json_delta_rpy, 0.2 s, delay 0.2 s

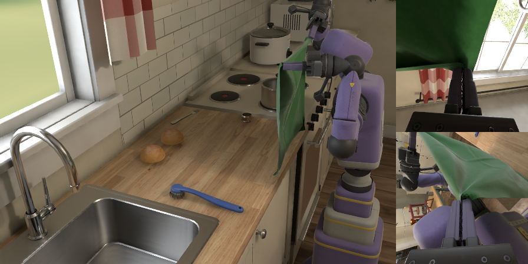R 220 28 407, 0 87 -50, 50 -43 -75, 2. L 211 384 404, 97 25 -1, -25 97 0, 2. Camera -70 1493 759, 42 -79 -44, -90 -44 -5

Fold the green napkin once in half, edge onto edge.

{"right": {"position": {"x": -9.6, "y": 0.7, "z": -2.7}, "grip": 0.00}, "left": {"position": {"x": -17.5, "y": 0.3, "z": -3.1}, "grip": 0.01}}
